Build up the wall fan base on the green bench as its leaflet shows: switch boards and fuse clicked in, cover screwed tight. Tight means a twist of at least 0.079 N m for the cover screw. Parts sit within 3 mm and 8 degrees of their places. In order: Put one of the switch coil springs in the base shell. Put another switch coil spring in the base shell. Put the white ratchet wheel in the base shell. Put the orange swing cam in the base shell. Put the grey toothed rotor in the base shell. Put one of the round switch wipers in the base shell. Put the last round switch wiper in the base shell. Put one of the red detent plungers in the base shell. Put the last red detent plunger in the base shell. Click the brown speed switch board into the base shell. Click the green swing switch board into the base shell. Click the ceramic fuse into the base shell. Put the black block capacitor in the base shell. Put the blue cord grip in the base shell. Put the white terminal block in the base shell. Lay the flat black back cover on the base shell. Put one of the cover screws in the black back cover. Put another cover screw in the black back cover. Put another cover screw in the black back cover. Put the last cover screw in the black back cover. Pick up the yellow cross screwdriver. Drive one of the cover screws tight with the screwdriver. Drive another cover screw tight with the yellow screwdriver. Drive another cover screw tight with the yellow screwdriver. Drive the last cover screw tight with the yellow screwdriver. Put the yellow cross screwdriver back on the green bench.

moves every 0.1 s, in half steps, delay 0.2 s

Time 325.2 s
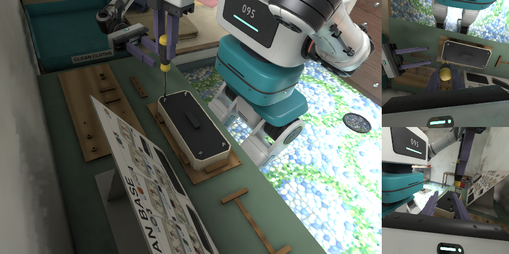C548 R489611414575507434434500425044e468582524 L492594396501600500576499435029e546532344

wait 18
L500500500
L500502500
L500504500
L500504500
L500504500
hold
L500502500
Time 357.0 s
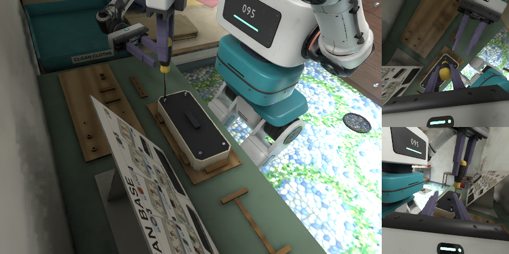C548 R489611414575507434434500425044e468582524 L492595397500600501515499599029e550523349

L500498500500410500500e515476521
L502500499501412502500e515476521
L500500500500412500500e510486510
L500498500500412500500e503496505
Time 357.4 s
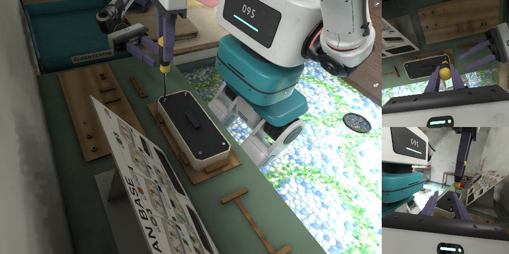C548 R489611414575507434434500425044e468582524 L492595397500600501449499586029e553517354

L500498500500410500500e501500502
L500498500500416500500e503498500
L500498500500450500500e502498499
L500500500500484500500e500500497
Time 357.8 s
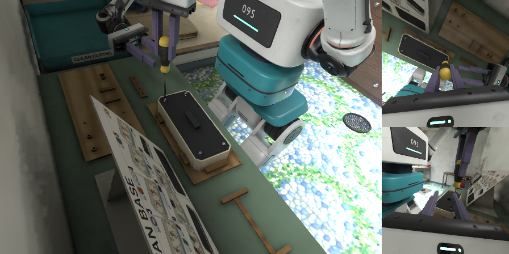C548 R489611414575507434434501425044e468582524 L492595397499600500406499535029e554515355

hold
hold
L500500500500500500500
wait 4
L501500502
hold
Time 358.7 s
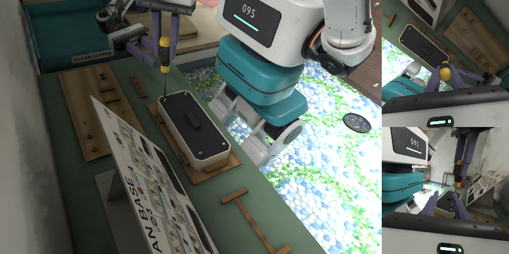C548 R489611414575507434434500425044e468582524 L492595397499600500402499521029e554515355

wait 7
L500502500
L498504501
L498506501
L500506500
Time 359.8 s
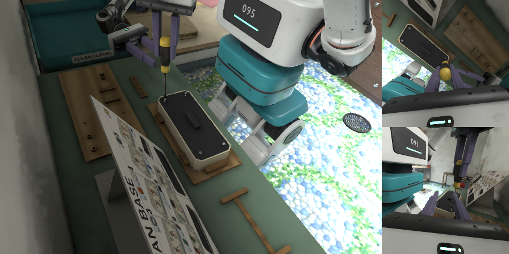C548 R489611414575507434434500425044e468582524 L492596397499600500402499521029e554515355

L502506499
L500506500
L500506500
hold
